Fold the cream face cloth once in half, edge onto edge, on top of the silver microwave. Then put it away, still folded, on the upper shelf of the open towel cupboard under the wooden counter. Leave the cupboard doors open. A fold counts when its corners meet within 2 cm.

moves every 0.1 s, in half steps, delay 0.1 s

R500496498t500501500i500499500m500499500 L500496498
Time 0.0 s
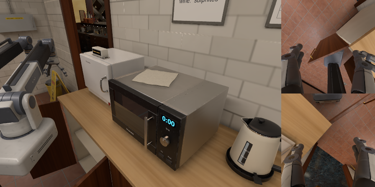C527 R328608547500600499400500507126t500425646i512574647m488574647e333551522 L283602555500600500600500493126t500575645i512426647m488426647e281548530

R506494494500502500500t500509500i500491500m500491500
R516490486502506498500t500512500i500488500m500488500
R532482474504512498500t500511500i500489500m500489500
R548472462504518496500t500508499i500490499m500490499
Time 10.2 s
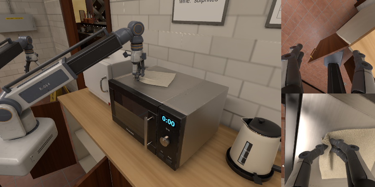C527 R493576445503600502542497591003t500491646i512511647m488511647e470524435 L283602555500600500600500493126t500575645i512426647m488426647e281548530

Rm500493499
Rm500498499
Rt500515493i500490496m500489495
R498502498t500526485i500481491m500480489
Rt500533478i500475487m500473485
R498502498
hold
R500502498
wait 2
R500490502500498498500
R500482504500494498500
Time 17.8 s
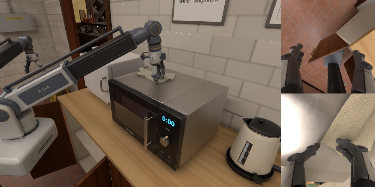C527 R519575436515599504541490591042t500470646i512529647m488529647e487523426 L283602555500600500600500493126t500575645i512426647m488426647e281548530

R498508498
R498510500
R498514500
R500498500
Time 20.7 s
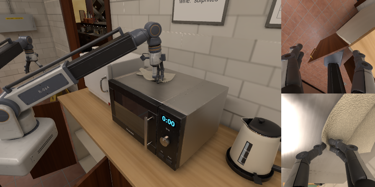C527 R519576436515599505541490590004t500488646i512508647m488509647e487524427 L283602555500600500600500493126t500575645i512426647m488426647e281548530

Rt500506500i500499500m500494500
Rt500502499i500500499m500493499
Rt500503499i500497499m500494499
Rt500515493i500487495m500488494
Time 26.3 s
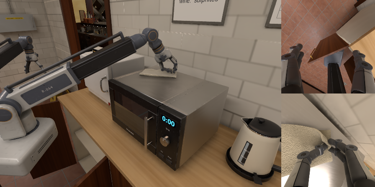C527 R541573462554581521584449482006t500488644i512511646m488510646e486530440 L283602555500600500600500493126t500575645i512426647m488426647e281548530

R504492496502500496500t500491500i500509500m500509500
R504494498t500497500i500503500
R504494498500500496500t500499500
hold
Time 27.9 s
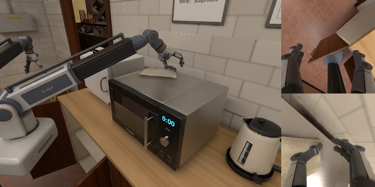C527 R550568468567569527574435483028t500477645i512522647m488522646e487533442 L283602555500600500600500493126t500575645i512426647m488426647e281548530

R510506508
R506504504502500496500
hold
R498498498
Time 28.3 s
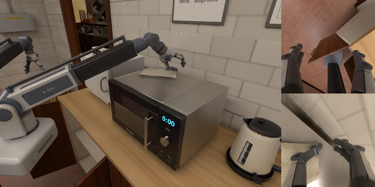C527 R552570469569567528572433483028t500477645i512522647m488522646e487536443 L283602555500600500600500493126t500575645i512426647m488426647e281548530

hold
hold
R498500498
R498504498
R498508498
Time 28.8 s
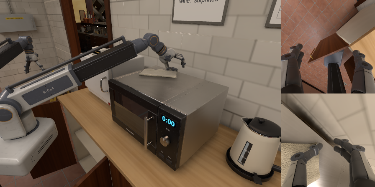C527 R552571469569567528572433483028t500477645i512522647m488522646e487536443 L283602555500600500600500493126t500575645i512426647m488426647e281548530

R498508498
R498508498
R498510498
R498508498
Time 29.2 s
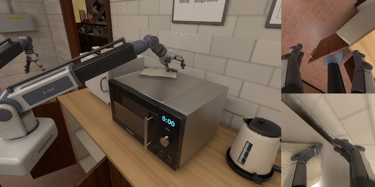C527 R551573469569567528572433483026t500479645i512522647m488522646e487538443 L283602555500600500600500493126t500575645i512426647m488426647e281548530

R498506498t500497501
R500496498
Rt500495502
Rt500494502
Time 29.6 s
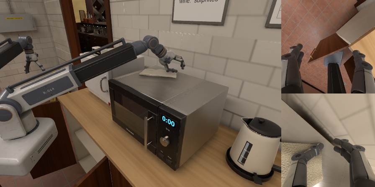C527 R551573469569567528572433483026t500479645i512522647m488522646e487538443 L283602555500600500600500493126t500575645i512426647m488426647e281548530

hold
Rt500495501
Rt500495501
R498496498t500494501
R494486496
R488474496500500502500
R480458494498500504500
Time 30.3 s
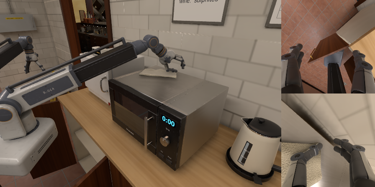C527 R551571469569567528572433483030t500475646i512522647m488522646e486536442 L283602555500600500600500493126t500575645i512426647m488426647e281548530

R470448490498500506500t500501500
R458448488498502510500t500503500
R456456488498502512500t500504499
R464466492498500512500
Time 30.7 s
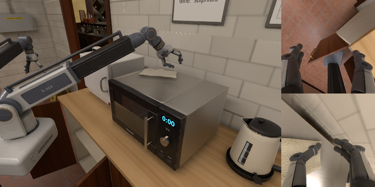C527 R544562468565571526576437484030t500475646i512522647m488522646e482526442 L283602555500600500600500493126t500575645i512426647m488426647e281548530

R478478494498500508500
R490488496
hold
R498496498
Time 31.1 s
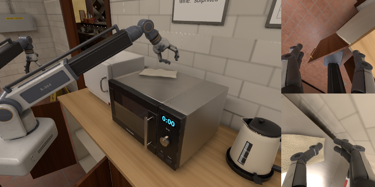C527 R540559467562574526579440484028t500477645i512522647m488522646e481522442 L283602555500600500600500493126t500575645i512426647m488426647e281548530

hold
R494496498500500502500t500492500i500508500m500508500
R484494500500502504500t500487500i500513500m500513500
R468492502498502510500
R450492504496502516500m500507500
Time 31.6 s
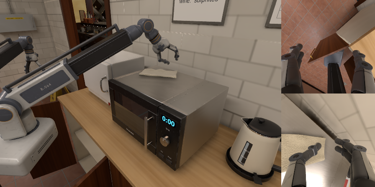C527 R538558467560576525580442484045t500469645i512530647m488530646e480520443 L283602555500600500600500493126t500575645i512426647m488426647e281548530

R434488506494502522500
R420486508492504528500
R412484510492504530500
R410486510492504532500
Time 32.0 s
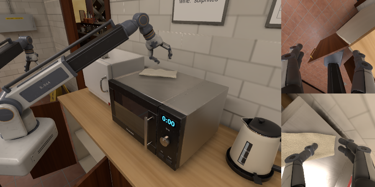C527 R524557469547586520588456484053t500464645i512535647m488534646e474514447 L283602555500600500600500493126t500575645i512426647m488426647e281548530

R414486508492504530500
R424488508494504528500
R438490506494504522500
R456492502496502516500
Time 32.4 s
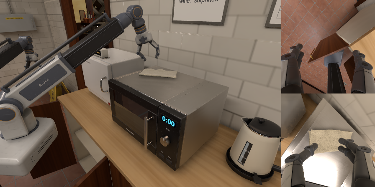C527 R507555471530594515595473483054t500464645i512535647m488534646e469508451 L283602555500600500600500493126t500575645i512426647m488426647e281548530

R474494502498502510500
hold
R496496498
hold
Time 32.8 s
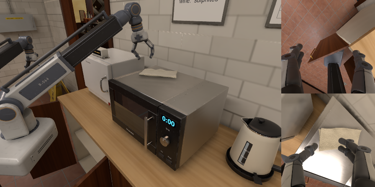C527 R502554472524596513596478482054t500464645i512535647m488534646e468507452 L283602555500600500600500493126t500575645i512426647m488426647e281548530

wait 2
R500508496500500502500
R502520496500502506500
R504538494500504510500
R506548492500506512500
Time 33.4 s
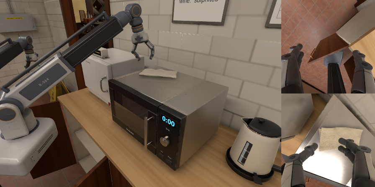C527 R502557471521597513596481481054t500464645i512535647m488534646e470510452 L283602555500600500600500493126t500575645i512426647m488426647e281548530

R506554492500508514500
R504554492498506514500
R502544494498504510500
R500530496498502506500
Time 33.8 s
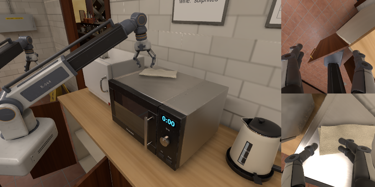C527 R504569470512599511597490477054t500464645i512535647m488534646e476519452 L283602555500600500600500493126t500575645i512426647m488426647e281548530

R498518498
R498510498500500502500
R498502498500500502500
hold
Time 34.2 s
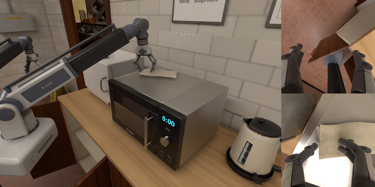C527 R504573470510599511597493477054t500464645i512535647m488534646e477522452 L283602555500600500600500493126t500575645i512426647m488426647e281548530

hold
R498498498
R498504498
R498508498
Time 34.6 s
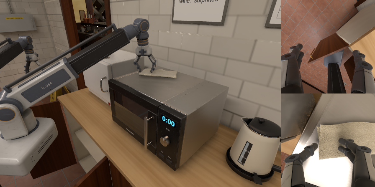C527 R504574470510599511597493477054t500464645i512535647m488534646e477522452 L283602555500600500600500493126t500575645i512426647m488426647e281548530

R498508498
R498508498
R498510498
R498510498
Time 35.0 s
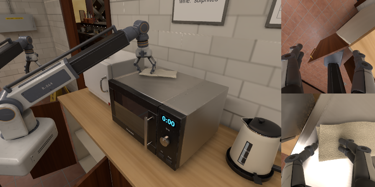C527 R503576470510599511597493477054t500464645i512535647m488535646e477524452 L283602555500600500600500493126t500575645i512426647m488426647e281548530

R500498498
Rt500499501
R500498498m500500501
hold
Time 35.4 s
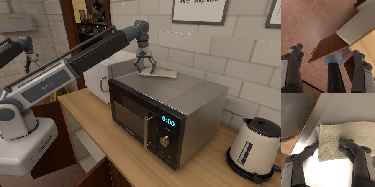C527 R504575470510599511597493477054t500464646i512535647m488535647e477524452 L283602555500600500600500493126t500575645i512426647m488426647e281548530

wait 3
R498502498
R498504498
hold
Rt500499500
hold
hold
Rt500505500i500495500m500495500
hold
Ri500495500m500495500
R500504498t500505500i500495500m500495500
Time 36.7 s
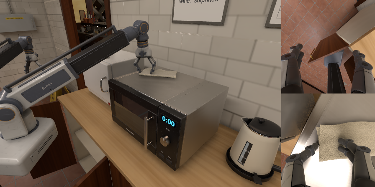C527 R503576470510599511597493477048t500467646i512532647m488533647e477524452 L283602555500600500600500493126t500575645i512426647m488426647e281548530

Rt500505500i500495500m500495500
Rt500505500i500495500m500495500
Rt500505500i500495500m500495500
Rt500505500i500494500m500495500
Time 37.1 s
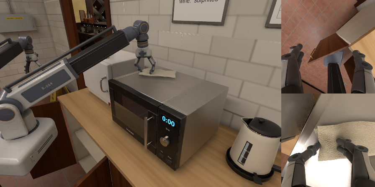C527 R503576470510599511597493477040t500472646i512528647m488530647e477524452 L283602555500600500600500493126t500575645i512426647m488426647e281548530

Rt500505500m500495500
Rt500505500i500494500m500495500
Rt500505500i500494500m500495500
Rt500505500i500494500
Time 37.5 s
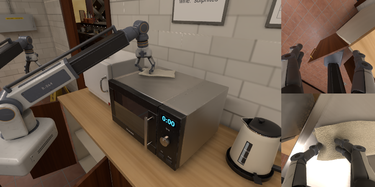C527 R504576470510599511597492477030t500478646i512523647m488526646e476524452 L283602555500600500600500493126t500575645i512426647m488426647e281548530

Rt500505500i500494500m500496501
Rt500505500i500494500m500496501
Rt500505500i500493500m500496501
Rt500505500i500493499m500495500
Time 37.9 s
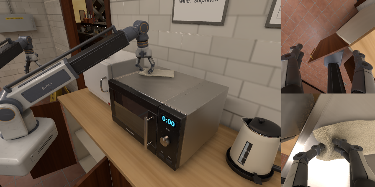C527 R504576470510599511597492477019t500483646i512517647m488522646e476524452 L283602555500600500600500493126t500575645i512426647m488426647e281548530

Rt500505500i500493499m500495500
Rt500505500i500493499m500495500
Rt500506499i500493499
Rt500506499i500493499m500496500
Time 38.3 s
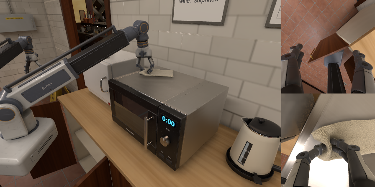C527 R504576470510599511597492477009t500489646i512512648m488517646e476524452 L283602555500600500600500493126t500575645i512426647m488426647e281548530

Rt500507499i500497499
Rt500501500m500496501
R498502500t500501499
Rt500509496i500491497m500496499
Rt500522489i500482492m500487494
Rt500532480i500473486m500478489
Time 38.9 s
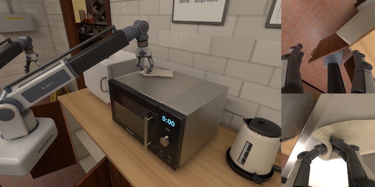C527 R504575470510599511597492477005t500491646i512512647m488514646e476524452 L283602555500600500600500493126t500575645i512426647m488426647e281548530

R498504498t500532479i500471485m500477489
Ri500472485
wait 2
R502490498500500498500
R504480498502500496500
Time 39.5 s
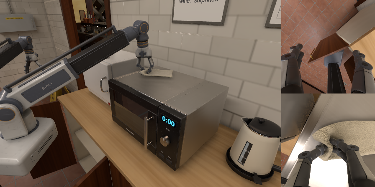C527 R504576470510599511597492477002t500492645i512511647m488513645e476523452 L283602555500600500600500493126t500575645i512426647m488426647e281548530

R508464496504500490500
R514444494504502486500
R518424492506502480500
R522414490508500474500
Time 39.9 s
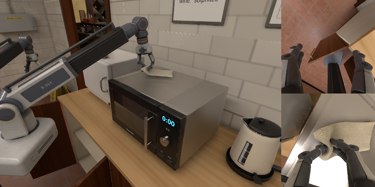C527 R506567469518598513596485476002t500493645i512511647m488512645e474516450 L283602555500600500600500493126t500575645i512426647m488426647e281548530

R522408488510500470500
R518408486508500468500
R502418484502496468500
R482434480494490470500
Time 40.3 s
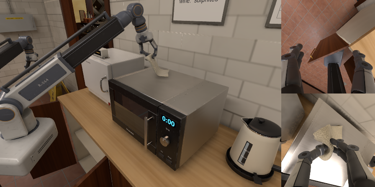C527 R511549467538591518591467475002t500493644i512511647m488513645e467504446 L283602555500600500600500493126t500575645i512426647m488426647e281548530

R458450478486486474500
R440460476480484476500
R430468476476482478500
R426474476474480478500
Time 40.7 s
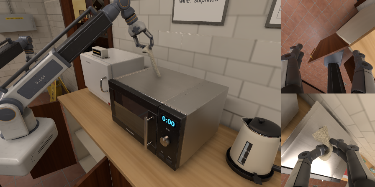C527 R503539463553584513585448489002t500493644i512511647m488513645e450501444 L283602555500600500600500493126t500575645i512426647m488426647e281548530

R424478480472478480500
R422480482472478482500
R420480486472480482500
R418484490472480482500
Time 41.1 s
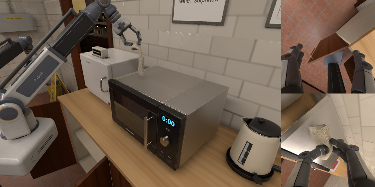C527 R487534459563578506576437513001t500494644i512511647m488512645e430502444 L283602555500600500600500493126t500575645i512426647m488426647e281548530

R418488494472478484500
R418490496472476486500
R416494500472478486500
R414496504470478486500
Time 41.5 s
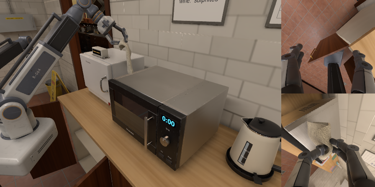C527 R470532458571570502565434538001t500494644i512511647m488512645e411506444 L283602555500600500600500493126t500575645i512426647m488426647e281548530

R414500508470476488500
R414504510470474490500
R412510514472476492500
R412514518472476492500
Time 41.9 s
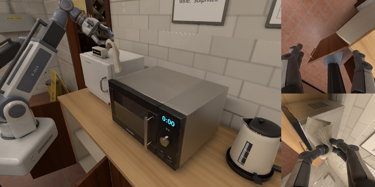C527 R452532461577564501550440562001t500494644i512512647m488512645e393511446 L283602555500600500600500493126t500575645i512426647m488426647e281548530

R412516520470474494500
R412520522470474496500
R412524526470474498500
R412528528472472498500
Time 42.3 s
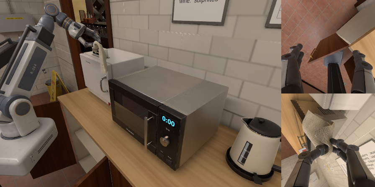C527 R433536466579561502534453581001t500494644i512512647m488512645e377517449 L283602555500600500600500493126t500575645i512426647m488426647e281548530

R412534530472472500500
R414538530472472500500
R416540532472472502500
R416544532472472504500
